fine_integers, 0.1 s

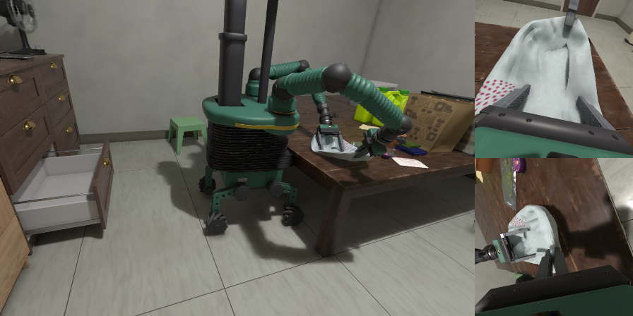R 386 -383 535, 7 66 -75, -7 -75 -66, 8. L 405 -176 468, -6 -72 -69, -100 9 0, 110. Base. Camera -423 -1230 952, 24 87 -42, 97 -24 7
38611,-38295,53487,-24151,1105,-487,843,40453,-17629,46824,16573,-18120,7065,11000,0,0,0

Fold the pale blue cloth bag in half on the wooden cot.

38891,-35317,57523,-25495,1165,-413,767,40439,-17575,46580,16638,-18110,6976,11000,-2,14,-2
